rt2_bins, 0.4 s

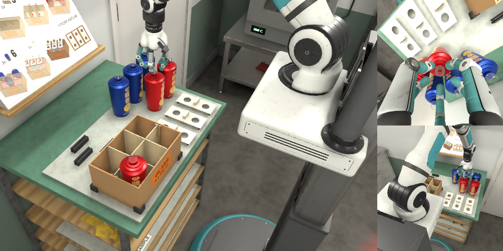R 609 -139 227, -1 0 -100, 100 0 -1, 47, tips 0 -32 147, 31 -10 147, 19 26 147, -18 25 147, -31 -10 147. Base. Camera 42 810 967, 28 -67 -69, -89 -44 6

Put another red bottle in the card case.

0 128 127 108 128 128 128 207 128 134 128 123 130 128 125 125 128 131 124 128 132 130 128 128 128 128
